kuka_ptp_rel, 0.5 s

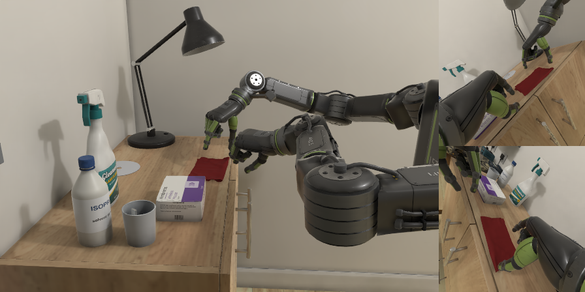R joints 57 62 -39 83 98 -66 -34, 556 -354 62, 16 15 -98, 71 67 22, 56, tips 15 -2 125, 15 95 126, 6 43 74, -10 40 66, -21 39 59. L joints 84 7 -89 104 21 -65 84, 485 -182 72, 36 -35 -87, -77 41 -49, 10, tips 15 -29 124, 15 -64 126, 7 -44 74, -10 -40 66, -22 -39 60. Torso joints 207. Camera 484 678 405, 6 -95 -32, -100 -7 0

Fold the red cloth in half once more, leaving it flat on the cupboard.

R: PTP_REL {A1 8.75, A2 -10.04, A3 -3.26, A4 -12.57, A5 -0.48, A6 -14.75, A7 -18.18}
L: PTP_REL {A1 4.79, A2 7.27, A3 0.09, A4 5.32, A5 12.79, A6 7.16, A7 -11.73}
